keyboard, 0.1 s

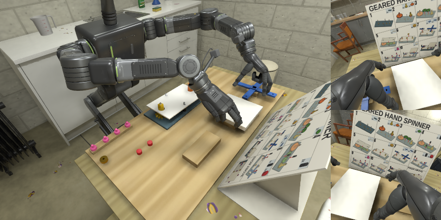R 172 427 475, 27 92 28, 62 6 -78, 96, tips 15 -12 123, 24 106 124, 6 104 126, -10 41 65, -21 39 60. L 313 428 622, -27 92 -28, -81 -6 58, 96, tips 15 13 123, 23 -106 124, 7 -106 125, -10 -40 66, -22 -39 59. Base. Camera 519, -5 64 77, 100 8 0

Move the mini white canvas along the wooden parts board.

-
